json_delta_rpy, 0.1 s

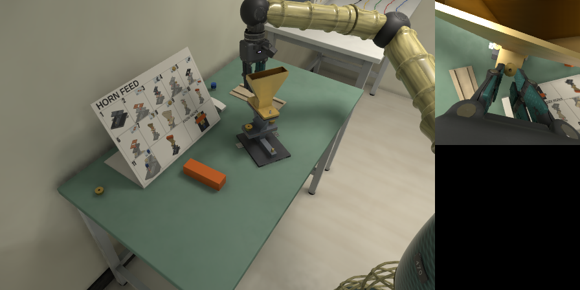R 615 -532 203, -9 15 -98, 82 57 1, 23. Base. Camera 597 354 781, 11 -70 -70, -99 -17 1

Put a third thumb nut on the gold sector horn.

{"arm": {"position": {"x": -1.2, "y": 0.8, "z": -1.8}, "grip": 0.12}}
